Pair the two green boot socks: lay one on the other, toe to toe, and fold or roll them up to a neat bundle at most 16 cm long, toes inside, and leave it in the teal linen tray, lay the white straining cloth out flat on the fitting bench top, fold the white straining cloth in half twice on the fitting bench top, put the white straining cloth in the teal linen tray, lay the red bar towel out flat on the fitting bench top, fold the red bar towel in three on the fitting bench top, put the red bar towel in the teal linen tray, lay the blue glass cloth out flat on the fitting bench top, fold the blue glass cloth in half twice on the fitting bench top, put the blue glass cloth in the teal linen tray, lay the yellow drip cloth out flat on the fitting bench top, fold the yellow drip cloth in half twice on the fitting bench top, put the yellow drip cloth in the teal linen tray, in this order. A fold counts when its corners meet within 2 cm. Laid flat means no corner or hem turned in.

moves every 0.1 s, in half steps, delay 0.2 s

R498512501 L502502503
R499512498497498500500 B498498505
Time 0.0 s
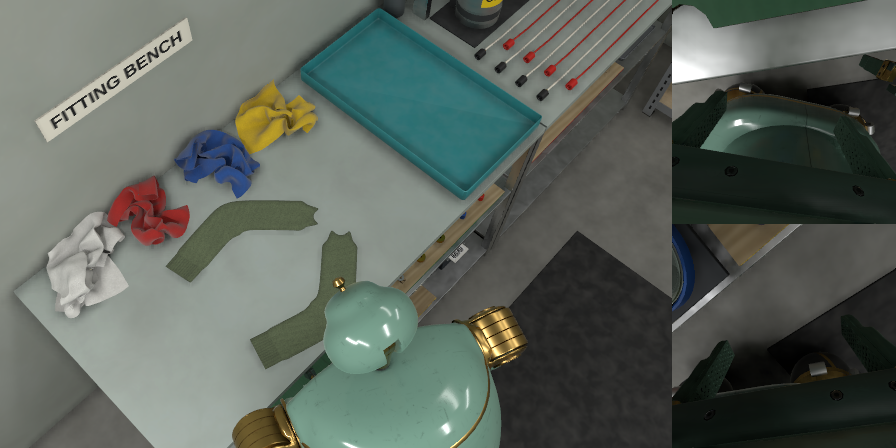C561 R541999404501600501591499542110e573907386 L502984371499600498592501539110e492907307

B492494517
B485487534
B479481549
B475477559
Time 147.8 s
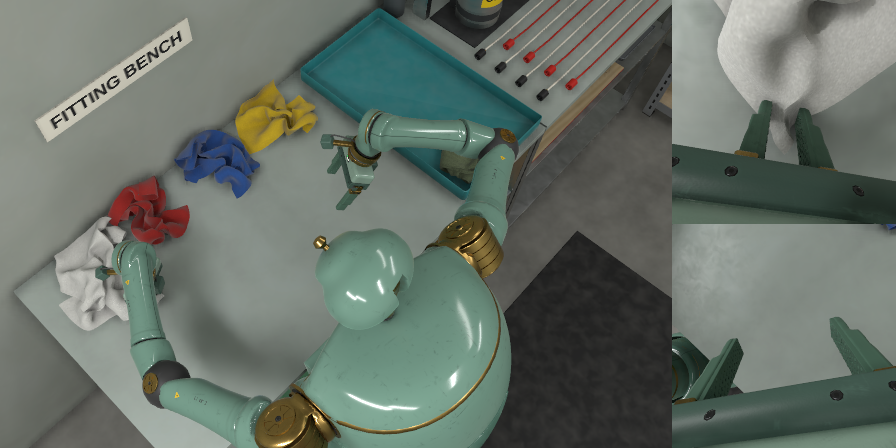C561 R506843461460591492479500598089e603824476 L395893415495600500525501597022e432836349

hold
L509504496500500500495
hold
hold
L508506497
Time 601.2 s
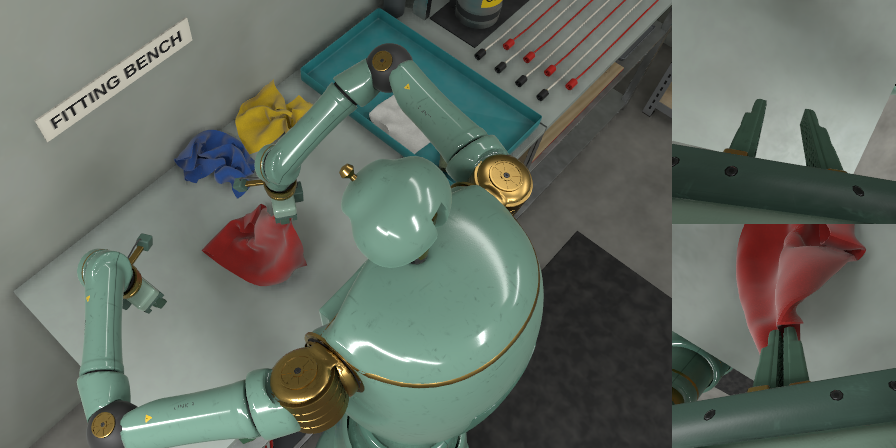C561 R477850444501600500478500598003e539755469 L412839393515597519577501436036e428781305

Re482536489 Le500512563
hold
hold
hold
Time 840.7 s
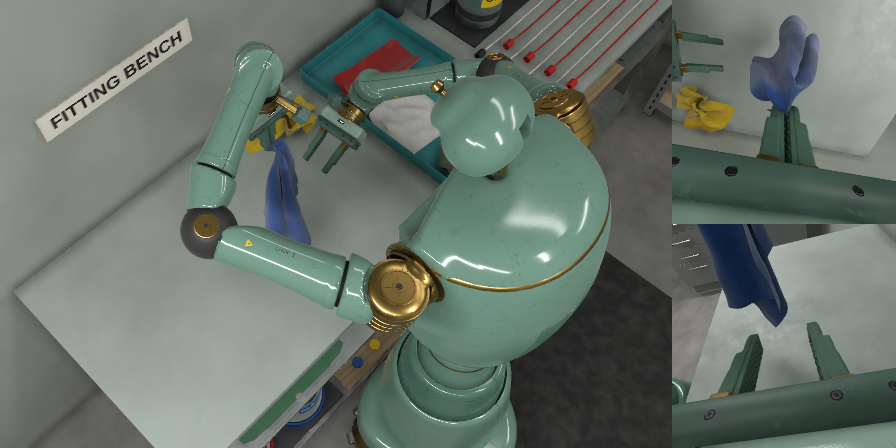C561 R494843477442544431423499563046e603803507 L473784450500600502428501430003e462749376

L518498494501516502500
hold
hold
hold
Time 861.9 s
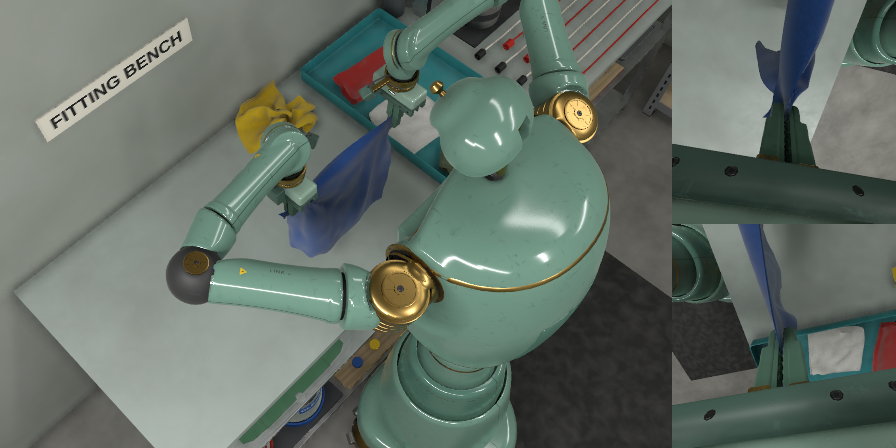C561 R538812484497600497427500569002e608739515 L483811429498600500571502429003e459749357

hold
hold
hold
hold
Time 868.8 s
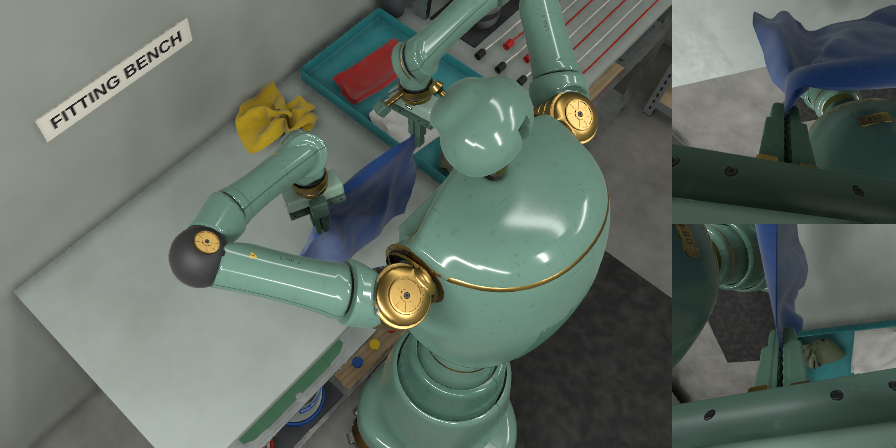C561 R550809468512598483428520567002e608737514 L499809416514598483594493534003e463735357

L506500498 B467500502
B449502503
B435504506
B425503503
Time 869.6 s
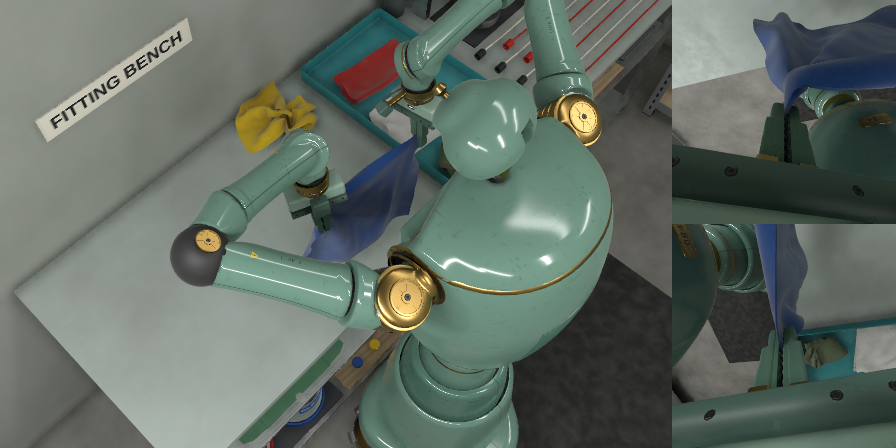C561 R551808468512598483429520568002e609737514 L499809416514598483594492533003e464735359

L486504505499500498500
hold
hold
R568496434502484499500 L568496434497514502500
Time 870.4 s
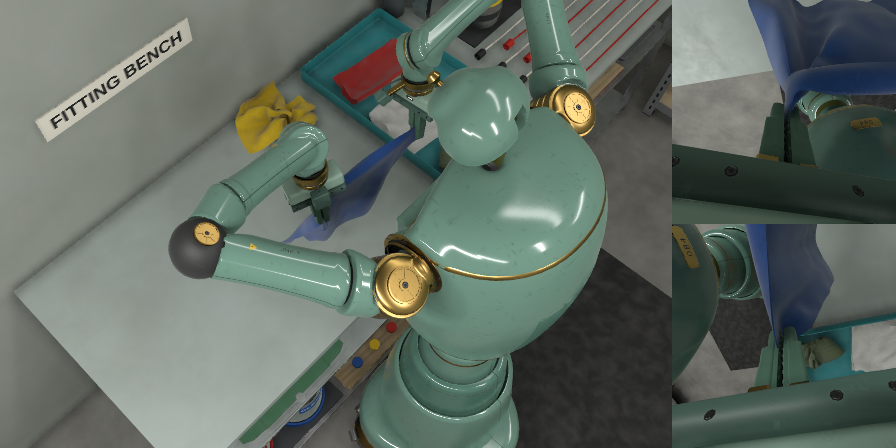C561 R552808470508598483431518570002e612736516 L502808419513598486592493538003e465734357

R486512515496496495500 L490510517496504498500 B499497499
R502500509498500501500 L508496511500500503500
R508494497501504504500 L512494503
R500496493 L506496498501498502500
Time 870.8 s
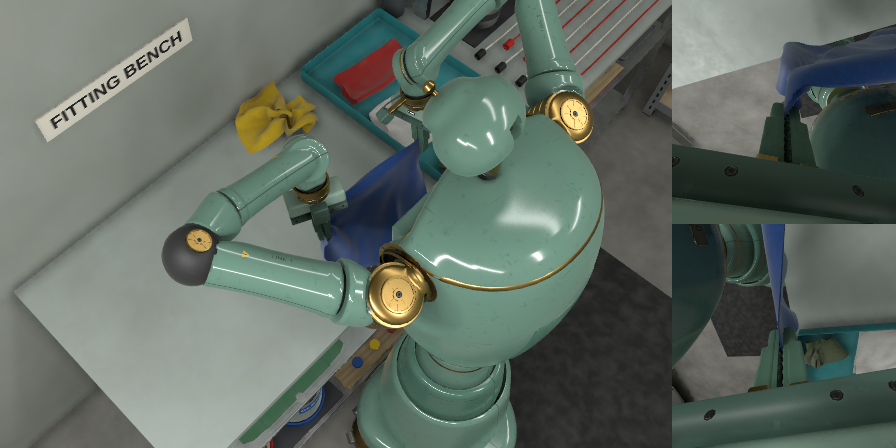C561 R552810467515597483426523564002e609737514 L500811414514597480596492528003e463735358

R486502501 L492504506
hold
L505500506500498500500
R511496494500502503500
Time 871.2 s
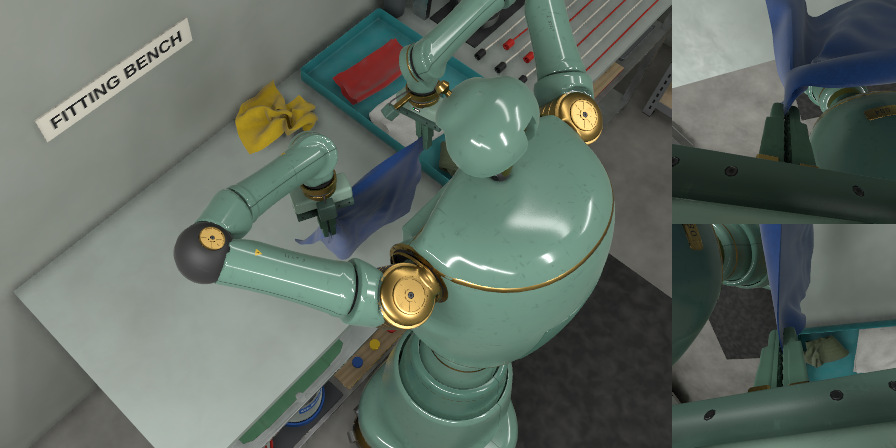C561 R553809467513598483427521565002e609737515 L501810415513597481595493529003e464735359

hold
hold
R497502500
L506500501
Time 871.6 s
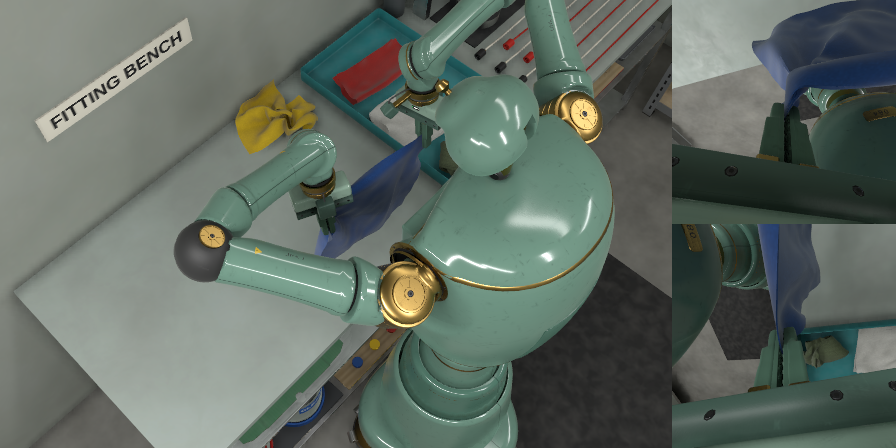C561 R554809468512598482427521565002e610737515 L502809416513597481595493530003e464735359

hold
hold
hold
hold
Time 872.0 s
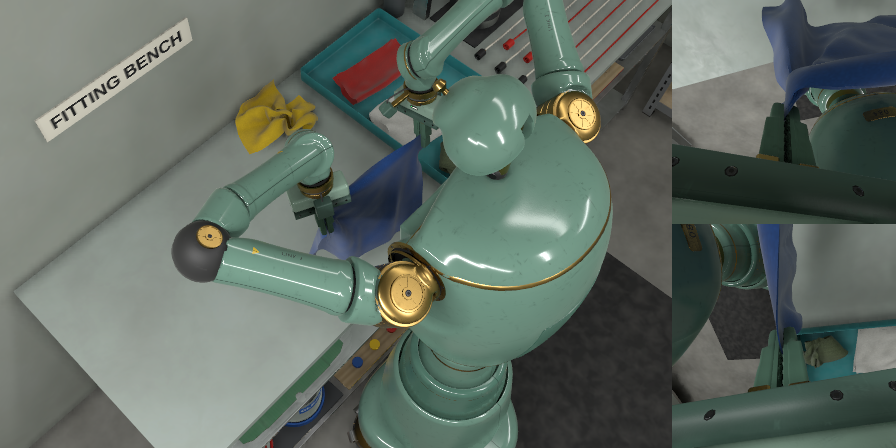C561 R553809468513598482427521565002e610737515 L501810416513597481595493530003e464735359

R502500496
hold
L506500501
hold
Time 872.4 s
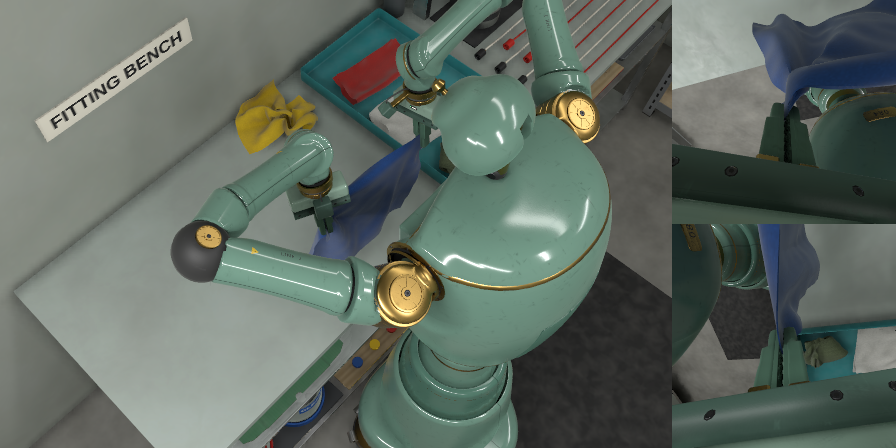C561 R553809468513598482427521565002e610737515 L501810416513597481595493530003e464735359

hold
hold
hold
L506500501500498500500
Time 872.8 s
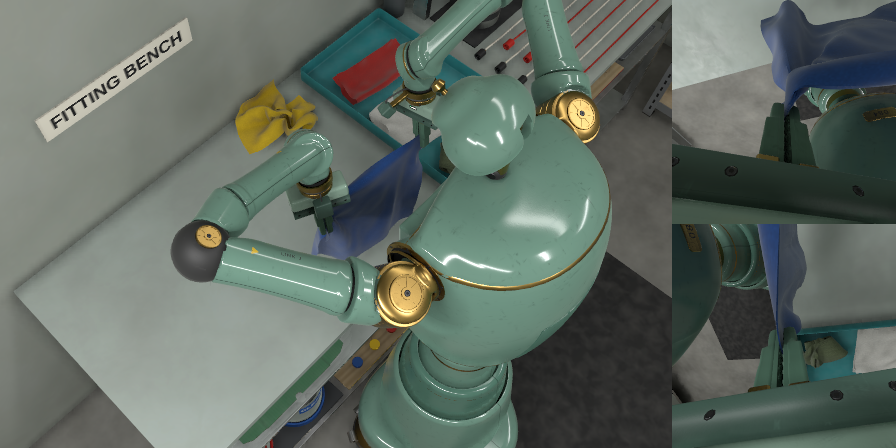C561 R553809468513598482427521565002e610737515 L501810416513597481595493530003e464735360

R500500497
hold
hold
hold
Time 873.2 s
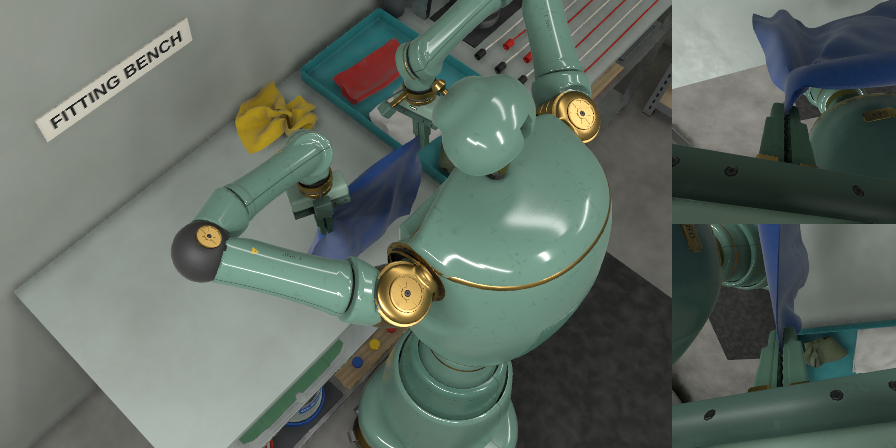C561 R553809469513598482427521565002e610737515 L501810416514597481595493531003e464735360

L504500499
hold
L506500501
hold
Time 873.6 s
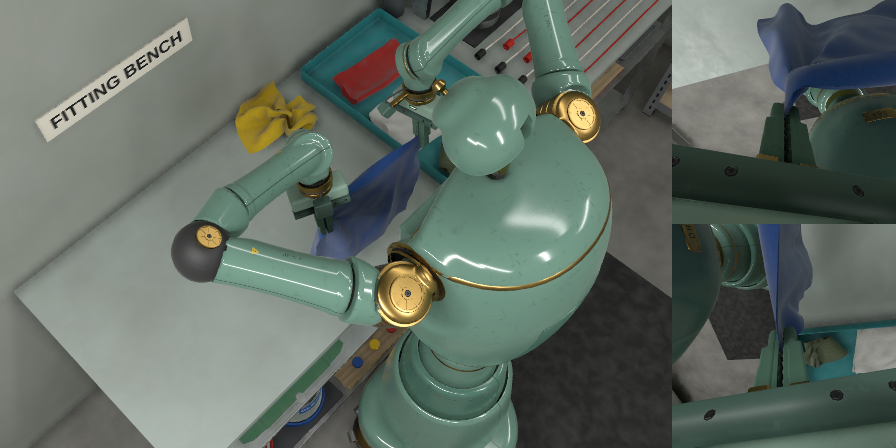C561 R553809469513598482427521565002e610737515 L501810416514597481595493531003e464735359

hold
hold
hold
R503500498 L506498501
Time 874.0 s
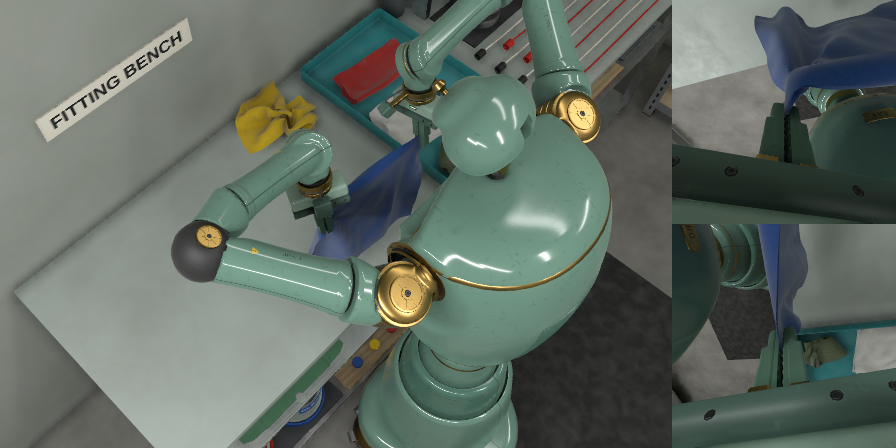C561 R553809469513598482427521565002e610737515 L501810416513597481595493531003e464735360

R502500499501502502500
L506500501
hold
hold
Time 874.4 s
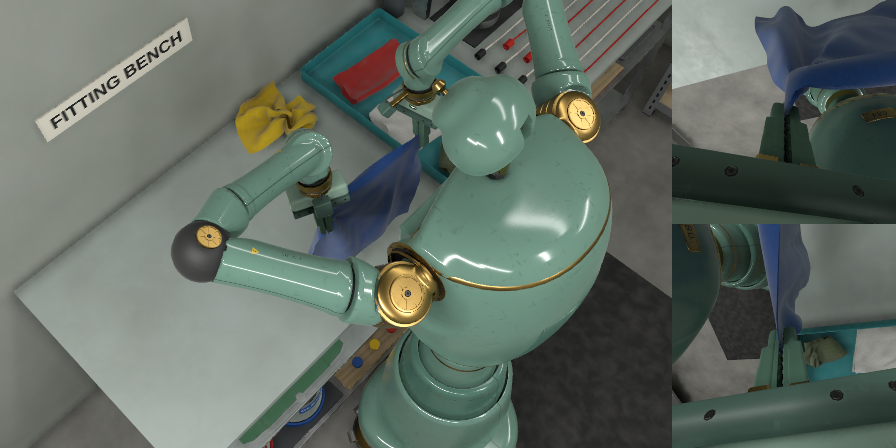C561 R552809469513598483428521566002e610737515 L501810416514597481595493531003e464735359

hold
hold
hold
hold
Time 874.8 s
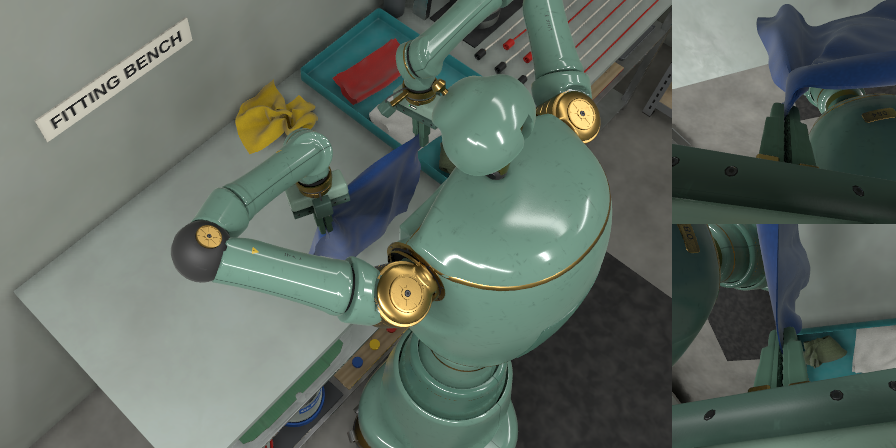C561 R552809469512598483428521566002e610737515 L501810416514597481595493531003e464735360

L504500499
hold
hold
R502500499 L506500501
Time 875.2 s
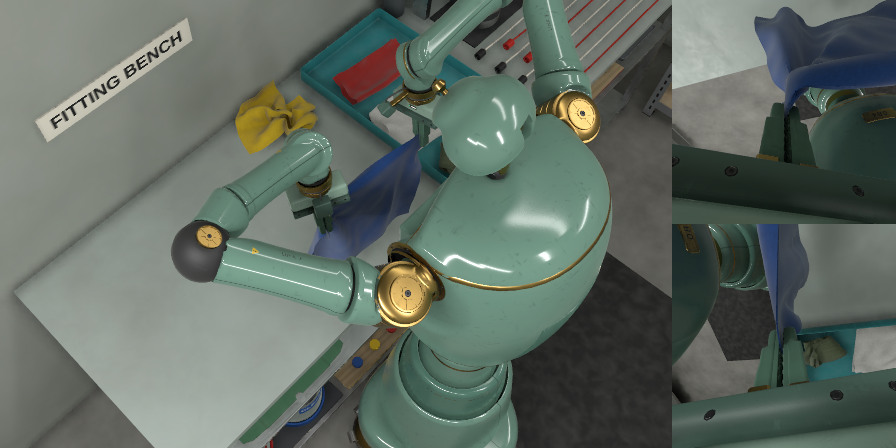C561 R552809469512598483428521566002e610737515 L501810416514597481595493531003e464735359

hold
hold
L506500501501498502500
hold
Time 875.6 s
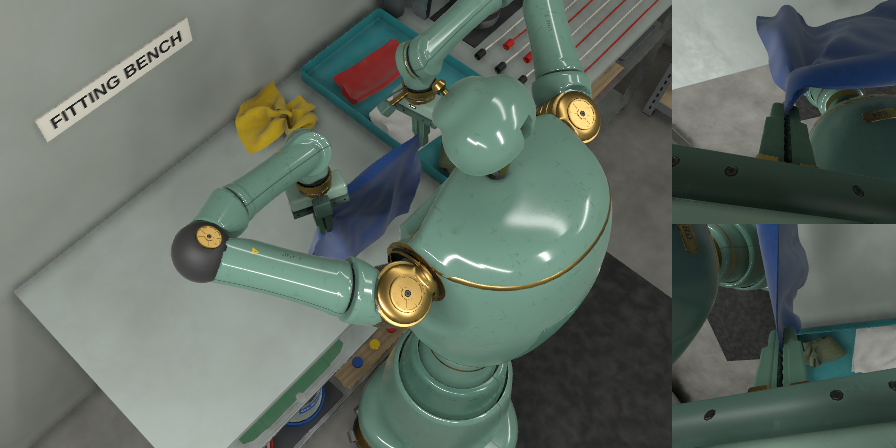C561 R552809469512598483428521566002e610737515 L500810416514597481595493531003e464735359

hold
L504500499
hold
hold
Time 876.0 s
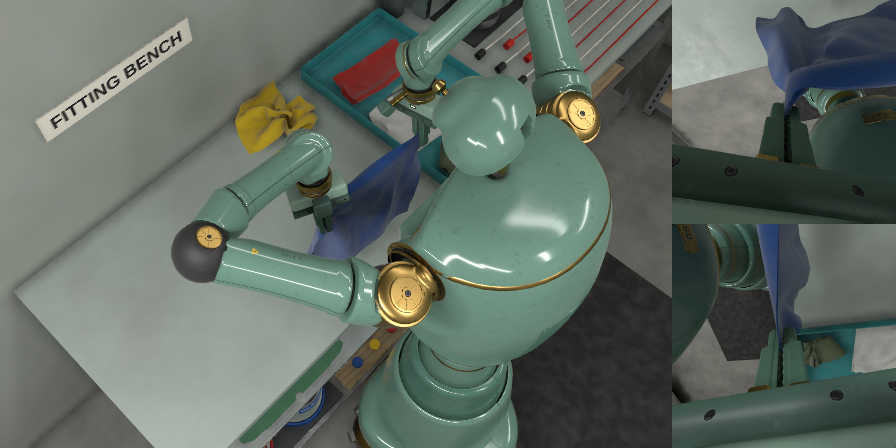C561 R552809469512598483428521566002e610737515 L500810417513597482595493531003e464735359

hold
hold
hold
hold
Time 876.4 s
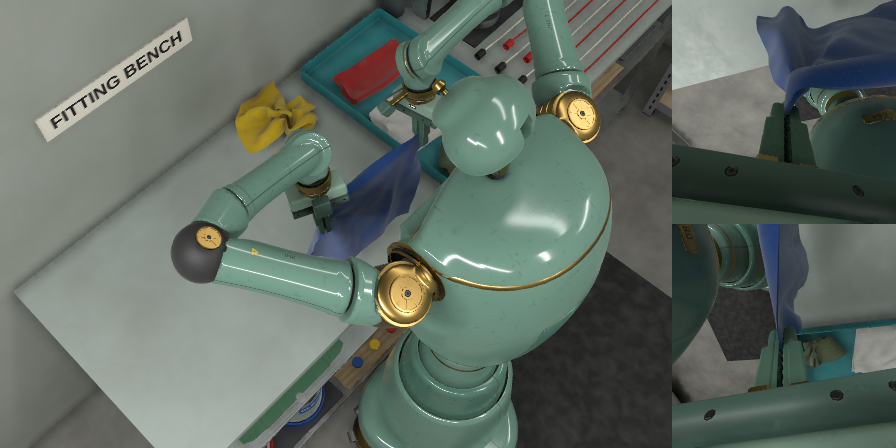C561 R552809469512598483428521566002e610737515 L500810417513597482595493531003e464735359

hold
hold
hold
hold
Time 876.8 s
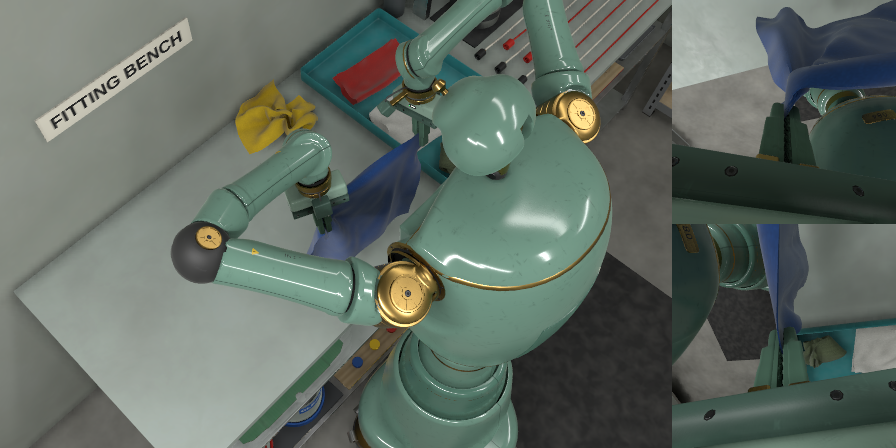C561 R552809469512598483428521566002e610737515 L500810417513597482595493531003e464735359

hold
hold
hold
hold
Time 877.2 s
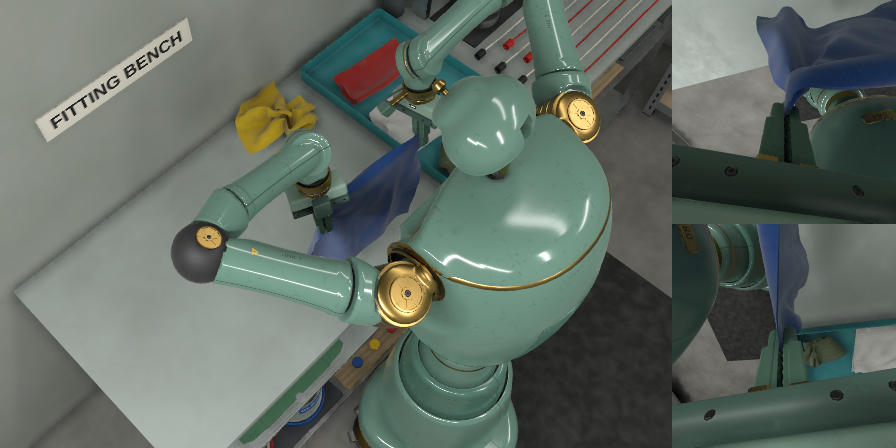C561 R552809469512598483428521566002e610737515 L500810417513597482595493531003e464735359

hold
hold
hold
hold
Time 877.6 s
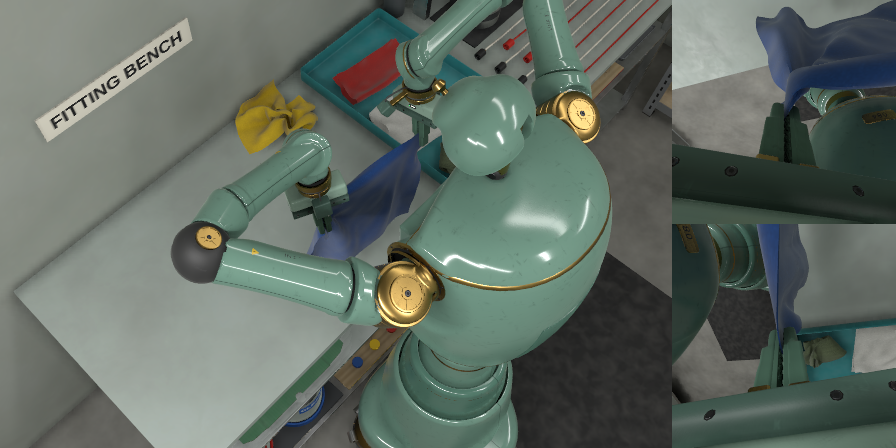C561 R552809469512598483428521566002e610737515 L500810417513597482595493531003e464735359

hold
hold
hold
hold
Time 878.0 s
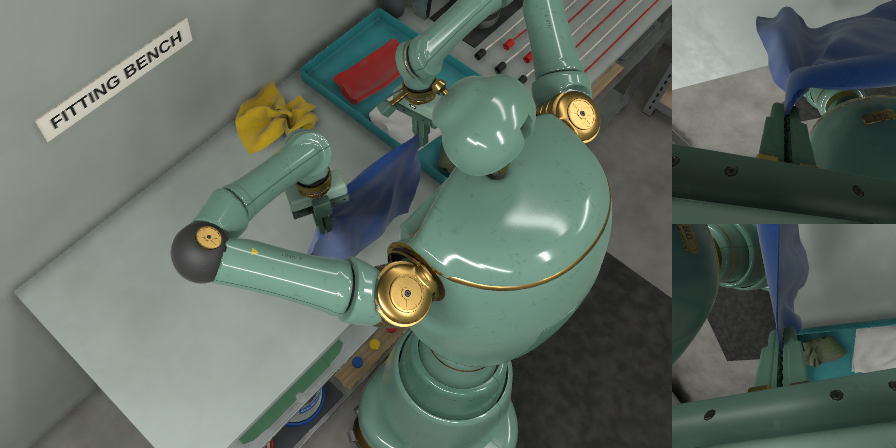C561 R552809469512598483428521566002e610737515 L500810417513597482595493531003e464735359

hold
hold
hold
hold
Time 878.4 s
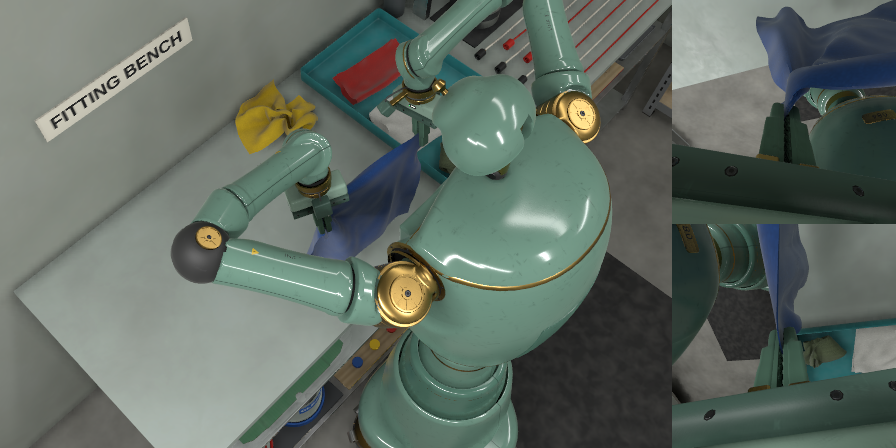C561 R552809469512598483428521566002e610737515 L500810417513597482595493531003e464735359

hold
hold
hold
hold
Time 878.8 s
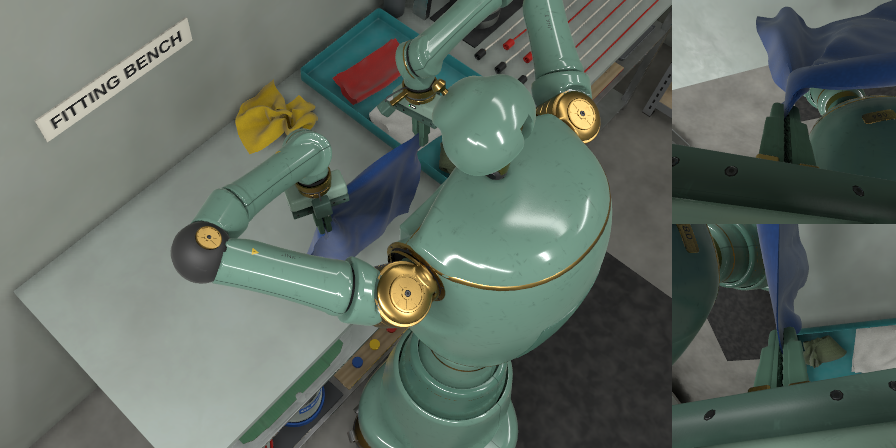C561 R552809469512598483428521566002e610737515 L500810417513597482595493531003e464735359

R494500502501500502500 L496500505
R483500508502500503500 L487500512502498503500
R471498514504500505500 L477500520504498505500
R463496520504500505500 L474498525505496506500
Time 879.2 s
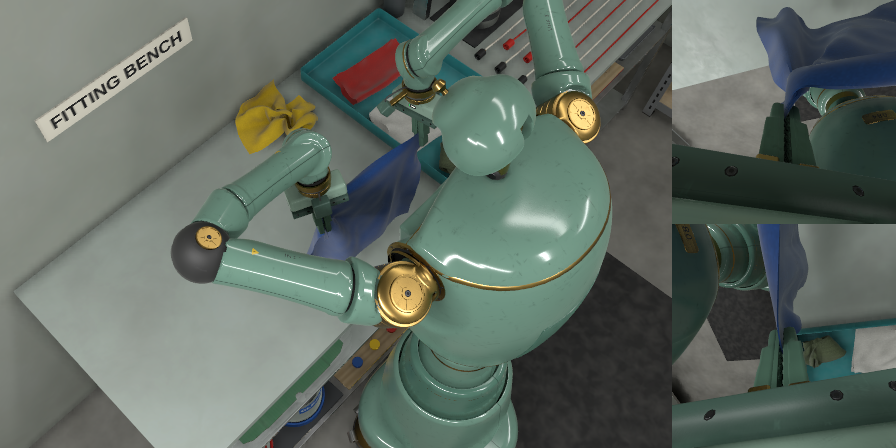C561 R552809470512598483428520566002e610737515 L500810417513598482595493531003e464735359

R456496521505500506500 L469498528506496505500
R450498520508500507500 L461500532508496507500
R450498523508500507500 L458500534508498507500
R452500526506500508500 L460500533506498508500
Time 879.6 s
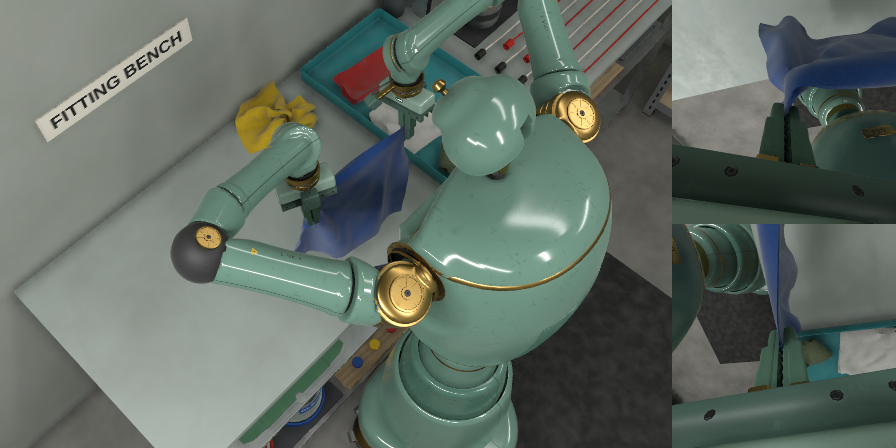C561 R543809474509599486427516566002e606737514 L493809422510598486594495533003e463736359

R453502528507500510500 L462500533507496510500
R455500526507500510500 L462498533509496508500
R452500523506500508500 L461498532508498507500
R451500522508500507500 L460502530508498507500
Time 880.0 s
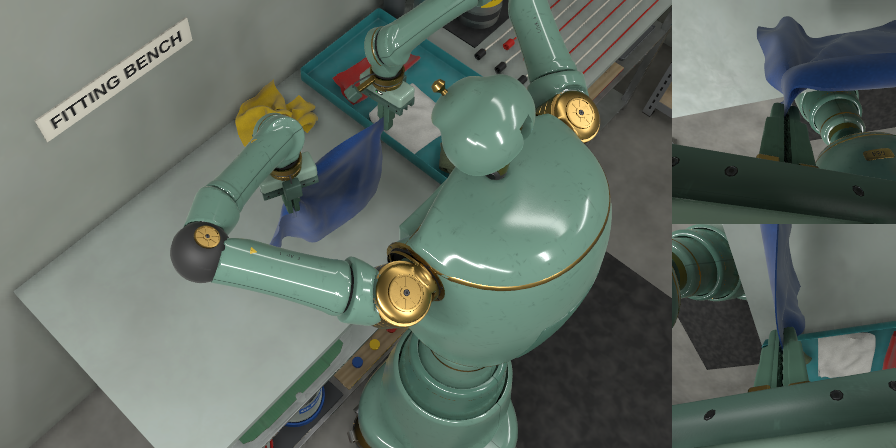C561 R532809480504599491426509567002e601738513 L483810430506599490594498535003e463737361

R452504523508498507500 L460504530506498508500
R458506524506496508500 L462502529506500508500
R461504522505496506500 L466500528505502506500
R462502519506496505500 L469502526505502506500
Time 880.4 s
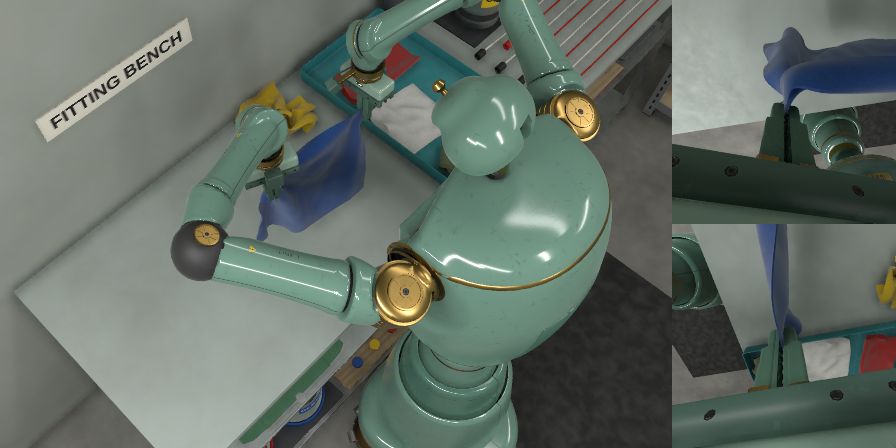C561 R521809487500600496426503568002e595739512 L472810437501600496593501538003e463739362

R461504514506494505500 L470504527505504506500
R460506513506492505500 L473506528504506505500
R461508512505492504500 L476506528504506505500
R464510509505490504500e428542471 L479506528504508505500
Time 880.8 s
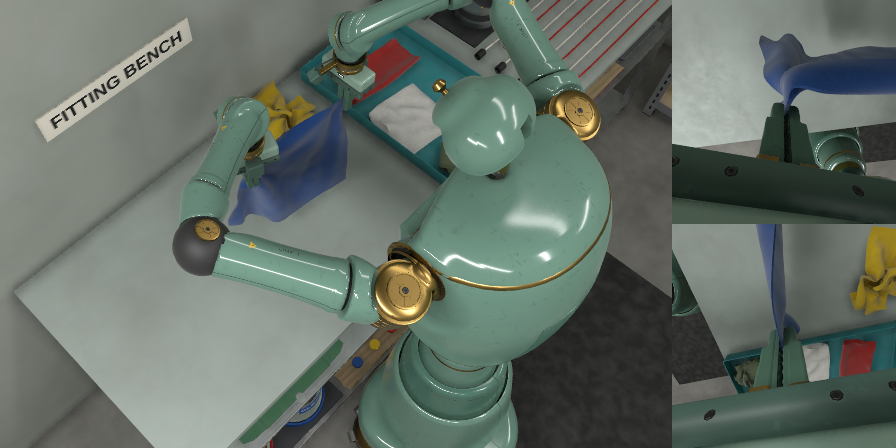C561 R510809494495600499426497568002e589742510 L461810445497600500592503539003e462741365

R465512504504488505500 L482506526504508505500
R464514495505488504500 L486510525504510505500
R466516488505486504500 L492510529502512506500
R468518481505484504500 L498514531502514506500
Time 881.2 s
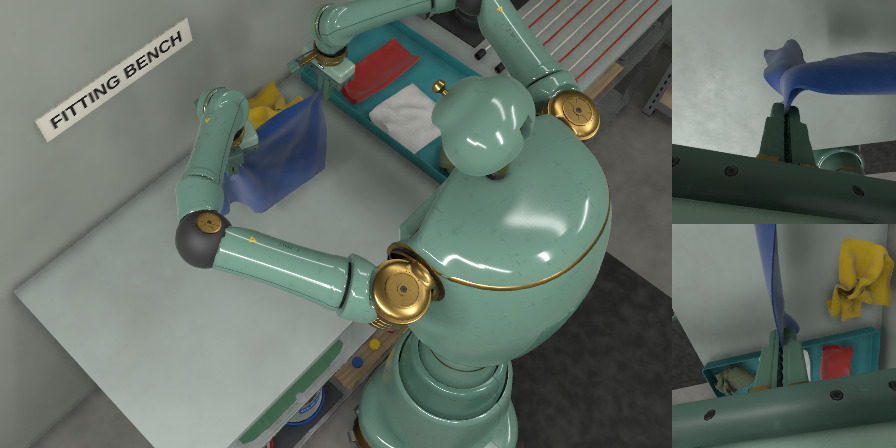C561 R499810502492600503426492567002e582744507 L450810452494600504592504540003e462744370

R472520473504480502500 L507514532
R478518464504478502500 L516516528500516503500
R487516452503478500500 L530516520500518503500
R495516441503476498500 L544516515500520503500
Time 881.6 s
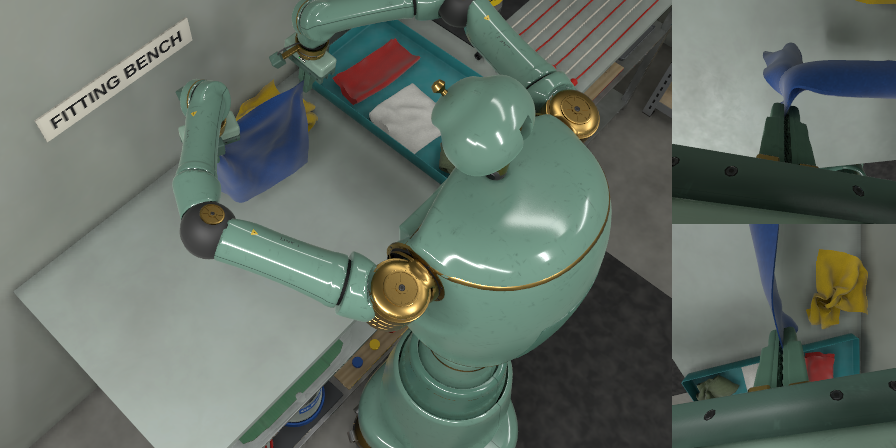C561 R488811509488599506426487566002e575748504 L439811460490599507591506541003e463747376

R507516432 L556514508
hold
hold
R520516420499474496500
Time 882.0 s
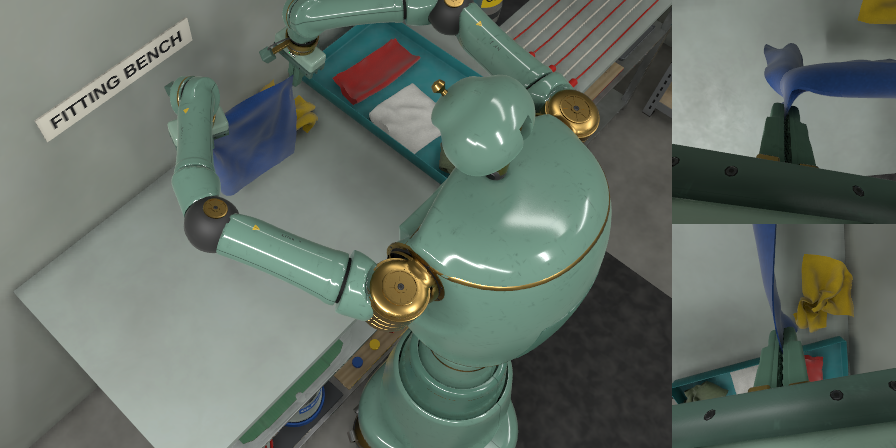C561 R483811513486599508427484567002e571750501 L434811463488599509590507542003e464749379

hold
L570514500
hold
hold
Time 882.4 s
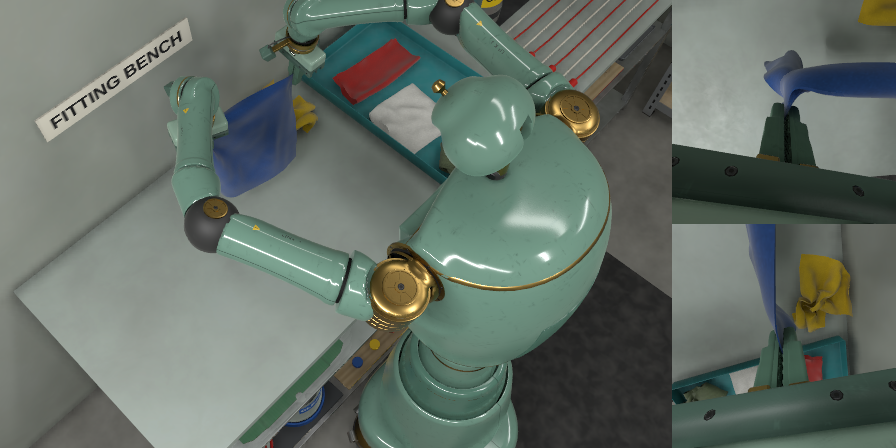C561 R483811514485599508428483567002e571750502 L434811463487599510590507542003e464749379

R520516420 L571512501
R522516423 L572512503
L572512503
hold
